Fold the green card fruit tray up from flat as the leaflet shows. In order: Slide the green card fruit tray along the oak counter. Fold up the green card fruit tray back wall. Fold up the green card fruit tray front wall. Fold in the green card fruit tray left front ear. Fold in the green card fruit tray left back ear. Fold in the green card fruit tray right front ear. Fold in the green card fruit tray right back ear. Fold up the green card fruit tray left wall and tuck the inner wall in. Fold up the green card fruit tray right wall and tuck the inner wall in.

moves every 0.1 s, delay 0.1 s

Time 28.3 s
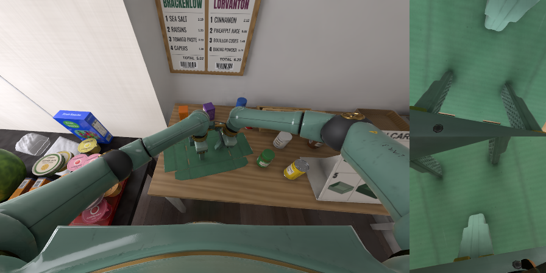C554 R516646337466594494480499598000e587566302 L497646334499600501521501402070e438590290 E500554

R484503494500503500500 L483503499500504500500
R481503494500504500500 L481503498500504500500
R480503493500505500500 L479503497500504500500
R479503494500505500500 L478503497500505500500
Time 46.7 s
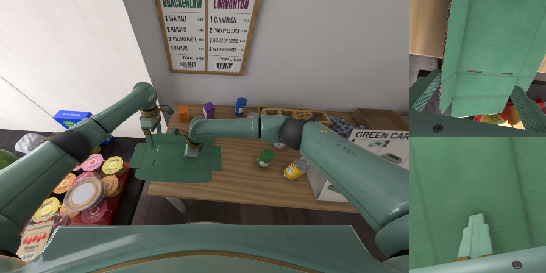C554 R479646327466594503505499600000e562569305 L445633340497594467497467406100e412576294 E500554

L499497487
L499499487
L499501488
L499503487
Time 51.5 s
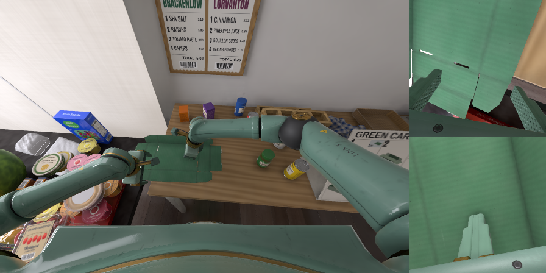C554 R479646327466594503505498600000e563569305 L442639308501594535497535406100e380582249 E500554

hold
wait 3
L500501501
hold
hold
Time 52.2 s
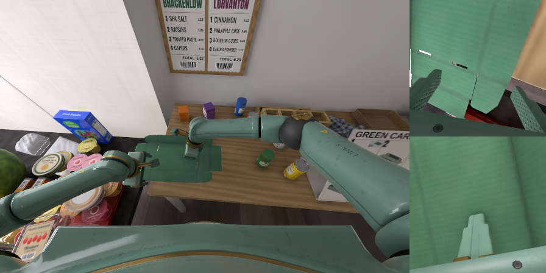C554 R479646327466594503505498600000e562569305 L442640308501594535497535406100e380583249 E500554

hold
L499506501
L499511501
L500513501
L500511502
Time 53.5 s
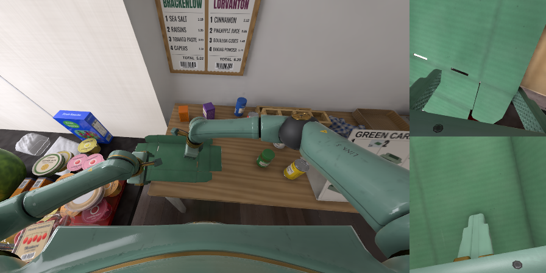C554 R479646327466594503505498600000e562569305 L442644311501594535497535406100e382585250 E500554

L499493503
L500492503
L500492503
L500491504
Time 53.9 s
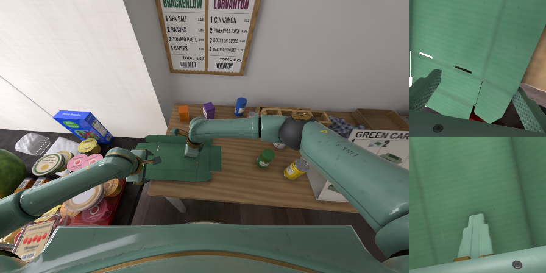C554 R479646327466594503505498600000e563569305 L442641312501594535497535406101e382584251 E500554

L501490506
L501490506
L501491508
L501492508
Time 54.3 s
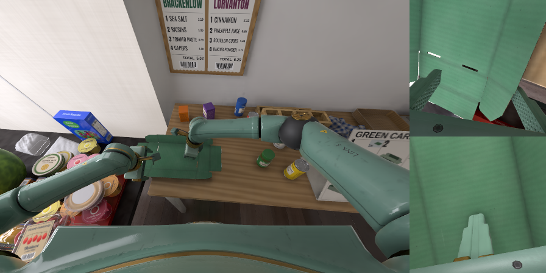C554 R479646327466594503505498600000e562569305 L442637313501594535496535406101e382583253 E500554

L501495506
hold
hold
L503499504500500500500
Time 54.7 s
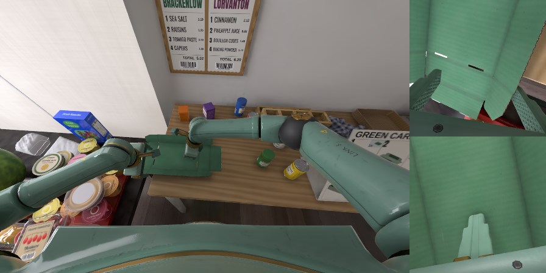C554 R479646327466594503505498600000e563569305 L442635315501594535496535406101e382583254 E500554

L505498507500501500500
L506496510
L506495511
L505496511
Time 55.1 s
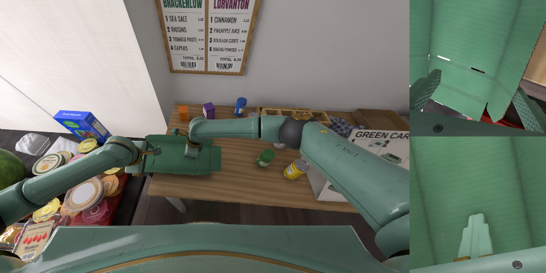C554 R479646327466594504505498600000e563569305 L444634318501594535495535406101e384584257 E500554

L504496511
L502497513
L502499513
L502500514
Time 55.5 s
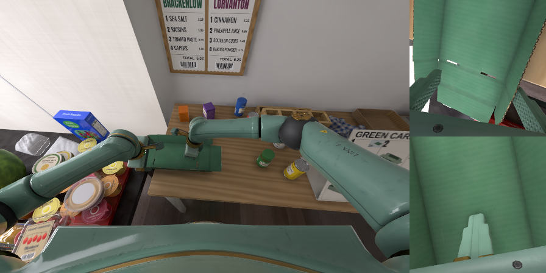C554 R479646327466594504505498600000e563569305 L445633322501594534495534406101e386585260 E500554

L501501514
L501503513
L501505513e507506503
L500507512
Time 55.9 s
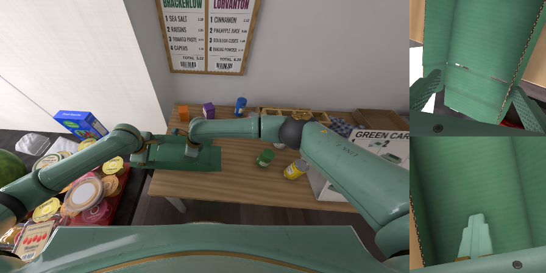C554 R479646327466594503505498600000e562569305 L445633327501594534495534406100e389586263 E500554

L500508510
L500509508
L500509506
L500509505
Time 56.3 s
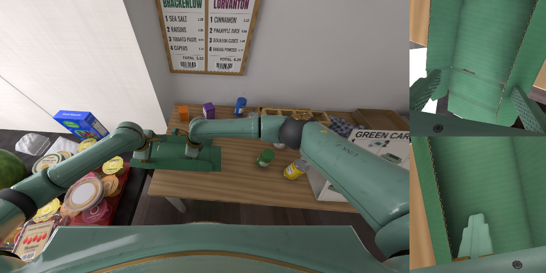C554 R479646328466594504505498600000e562569305 L445636331501594534495534406100e391587264 E500554

L501510505
L501510505
L500510505
L500509504
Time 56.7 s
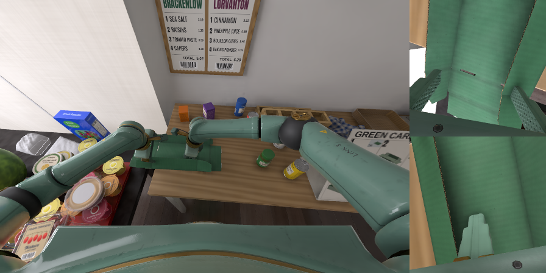C554 R479647328466594504505498600000e562569305 L445637332500594533495533406100e392588265 E500554

L500508503
L500503501
L500498498
L500494494
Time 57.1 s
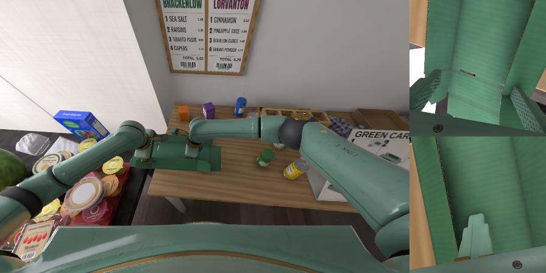C554 R479646327466594504505498600000e562569305 L445637331500594533495533406100e391588264 E500554

L500491489
L499491486
L499493484
L499497484
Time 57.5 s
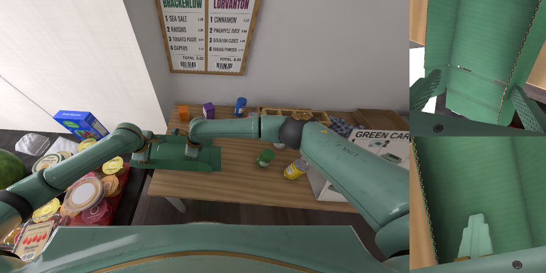C554 R479646327466594503505498600000e562569305 L445633326501594535495535406100e388586261 E500554

L499500484
L499503485
L499504487
L499503493
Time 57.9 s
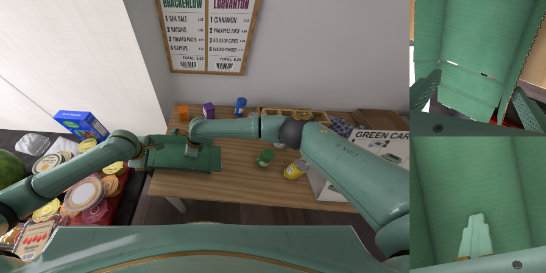C554 R479646327466594503505498600000e562569305 L445633319501594535495535406100e385585257 E500554

L500501498
hold
hold
L492492494494500500480
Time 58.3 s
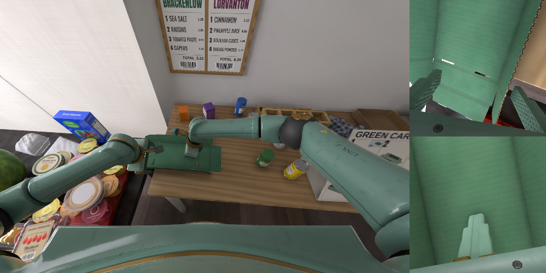C554 R479646327466594503505498600000e562569305 L445634318501594535495535406100e385585257 E500554

L484485487489500501460
L480489484487500501460
L481498484486500501460
L482502484486500500465
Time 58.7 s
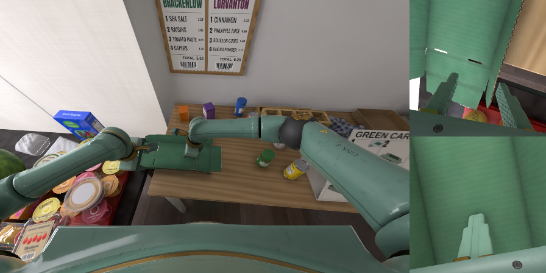C554 R479646327466594503505498600000e562569305 L439630313500598521495521402041e380578257 E500554

L483502484487500500484
L487502487490500501500
L492502490494500501490
L494503491496500500500
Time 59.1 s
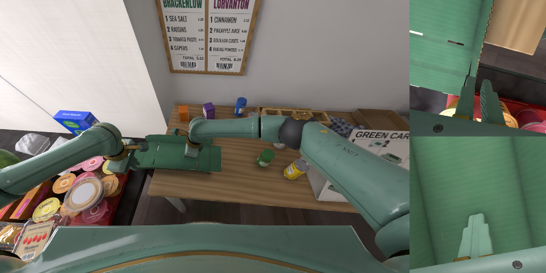C554 R479646327466594503505498600000e563569305 L432631306499600504495504400000e377574257 E500554

L495504491497500500500
L496513494
L498522498
L500526500499500500500
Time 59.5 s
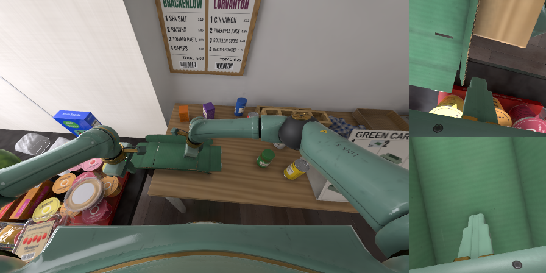C554 R479646327466594503505498600000e562569305 L431635303499600501495501400000e377575254 E500554

L500524500
L500515500
L500505500e503505496
hold
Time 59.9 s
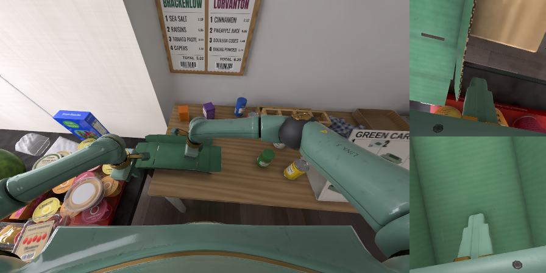C554 R479646327466594503505498600000e562569305 L431643303499600500495500400000e379578253 E500554

hold
L502500511
L503500520
L502500524
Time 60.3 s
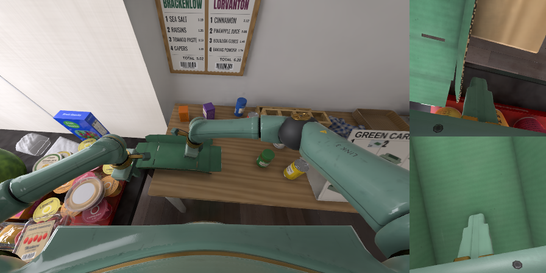C554 R479647327466594504505498600000e562569305 L431643306499600500495500400000e381580256 E500554

L502500522
L505500521
L509500521
L513501519
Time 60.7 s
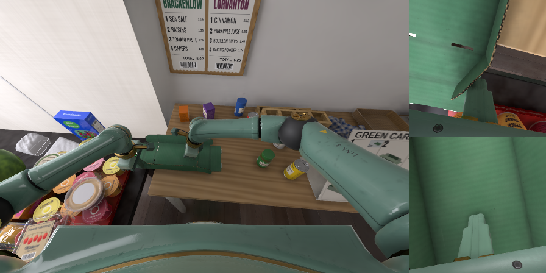C554 R479647327466594503505498600000e562569305 L433643315499600500495500400000e386583262 E500554

L517501516
L519501512
L521500507
L521500502
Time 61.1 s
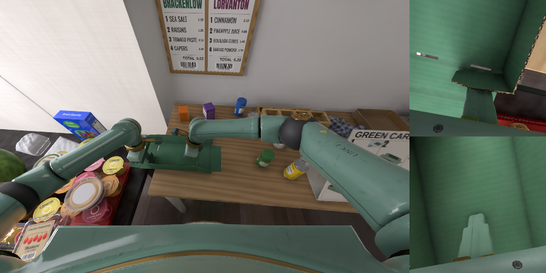C554 R479647327466594503505498600000e562569305 L440644321499600500495500400000e393586268 E500554

L520499499
L518499495
L516499492
L512499490
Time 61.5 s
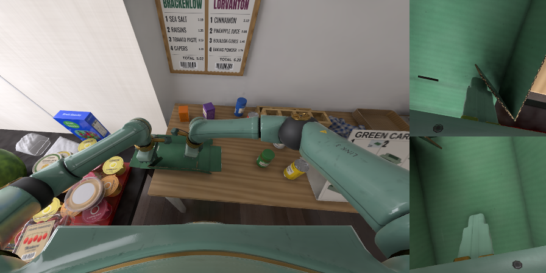C554 R479647327466594503505498600000e562569305 L449643320499600501495501400000e396588270 E500554

L510500489
L508501490
L506501492
L503501495
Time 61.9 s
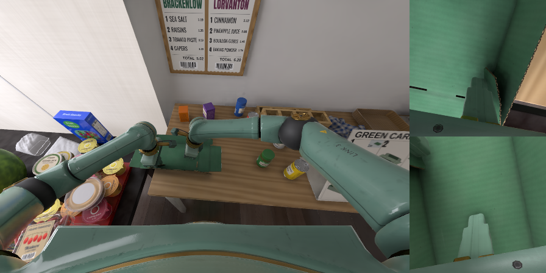C554 R479647327466594503505498600000e562569305 L453643316499600501495501400000e396589270 E500554

L500500499
L495500506
L490500513
L484501515
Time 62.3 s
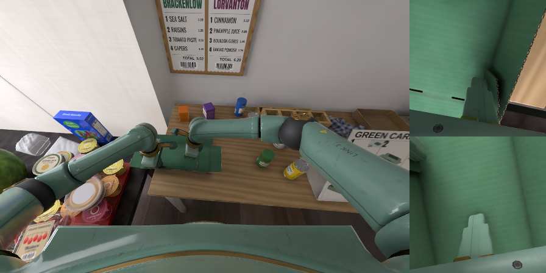C554 R479647327466594503505498600000e562569305 L452643317499600501495501400000e396588270 E500554

L479501514e494498497
L475500509
L474500503
L476500497
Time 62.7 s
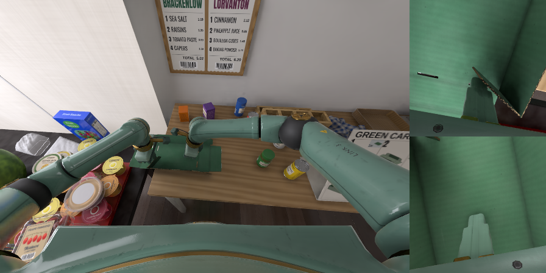C554 R479646327466594503505498600000e562569305 L443643321499600500495500400000e392586268 E500554

L480500494
L488500495
hold
hold
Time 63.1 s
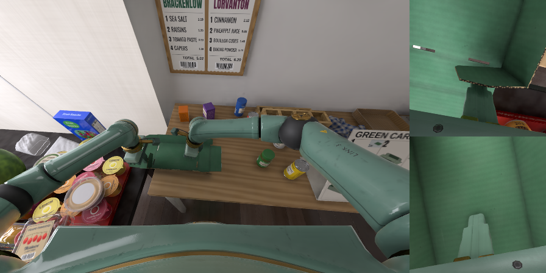C554 R479647327466594503505498600000e563569305 L436643319499600501495501400000e388584265 E500554

L500500501
hold
L499497504
L497490517
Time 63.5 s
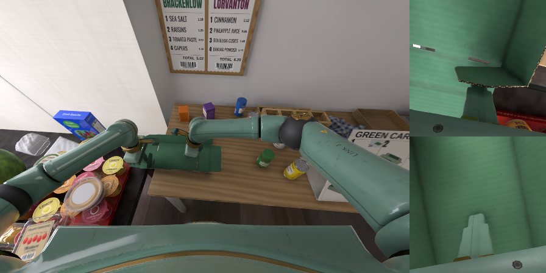C554 R479647327466594503505498600000e562569305 L436643320499600500495500400000e388584265 E500554

L495484529
L494481532
L494480532
L494481532
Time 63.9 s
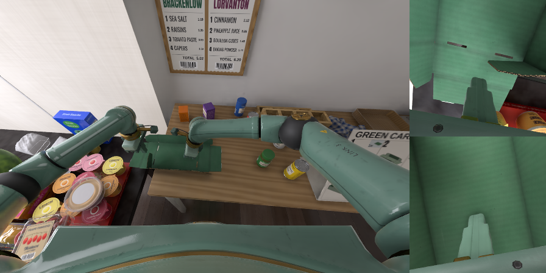C554 R479647327466594503505498600000e562569305 L433635333499600500495500400000e391581273 E500554

L495484533
L499490536
L502497539
L503504539
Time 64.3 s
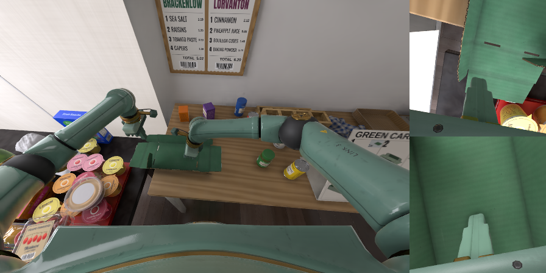C554 R479647327466594503505498600000e562569305 L432630348500600500495500400000e399578284 E500554

L502509533
L501517518
L501523506
L501526501
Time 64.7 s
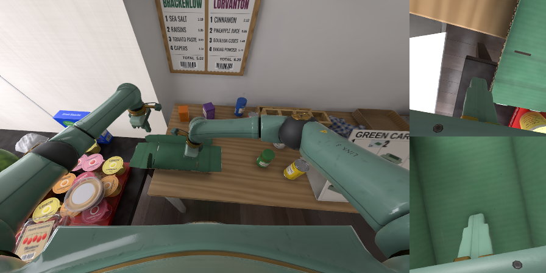C554 R479646327466594503505498600000e562569305 L433637357499600500495500400000e408579289 E500554

L501523500
L501513500
hold
hold
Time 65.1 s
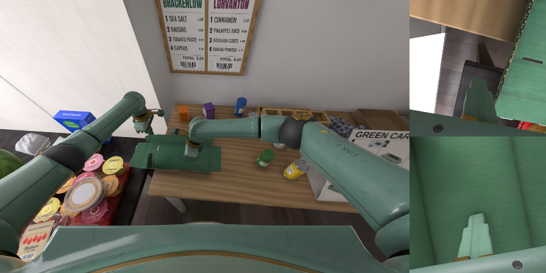C554 R479647327466594503505498600000e562569305 L434643357499600500495500400000e410581289 E500554

hold
hold
L500502490
L500503479
L499502477
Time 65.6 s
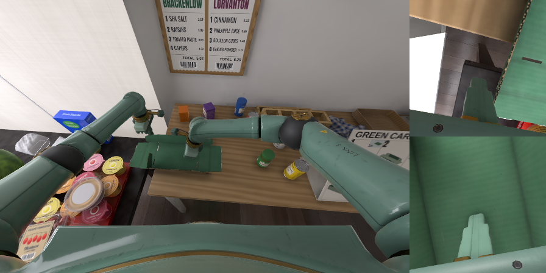C554 R479646327466594503505498600000e562569305 L434643354499600501495501400000e406582285 E500554

L500501479
L503501480
L506500480e492506487
L511500482
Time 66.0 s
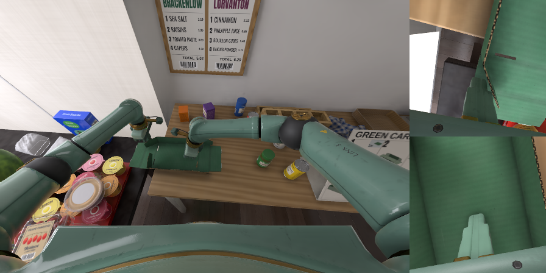C554 R479647327466594503505498600000e562569305 L434644344499600501495501400000e401585279 E500554

L515501485
L518501488
L520501491
L520500496
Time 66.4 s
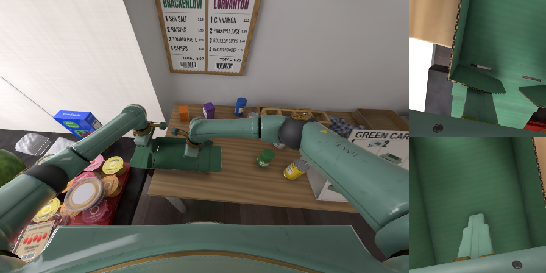C554 R479647327466594503505498600000e562569305 L441644338499600501495501400000e401587278 E500554

L520499501
L519499505500500500500
L517500507
L515501508
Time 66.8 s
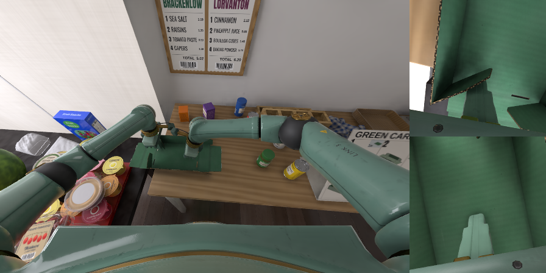C554 R479647327466594503505498600000e562569305 L449644339499600501495501400000e407587281 E500554

L512501509
L509501508
L507500506
L503499504
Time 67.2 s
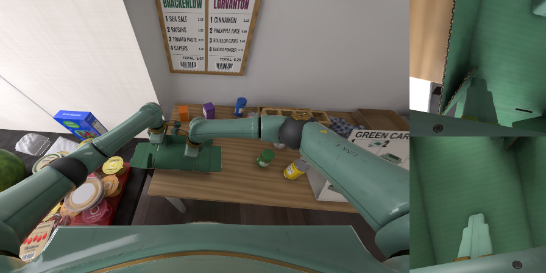C554 R479647327466594503505498600000e562569305 L454644342499600500495500400000e411587284 E500554

L500499501
L495500496
L489500491
L482500488
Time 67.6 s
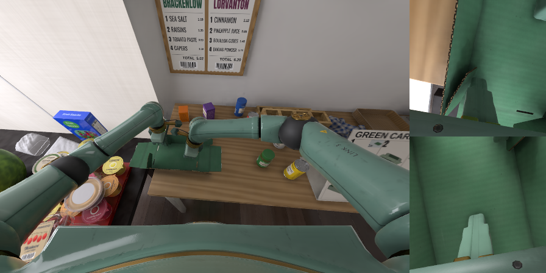C554 R479647327466594503505498600000e562569305 L453644341499600501495501400000e409587283 E500554

L477500488
L475501493
L475501499
L476501506
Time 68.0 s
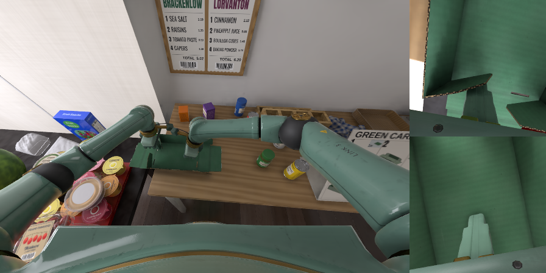C554 R479647327466594503505498600000e562569305 L444644337499600501495501400000e401586278 E500554

L479501510
L488500508
hold
hold
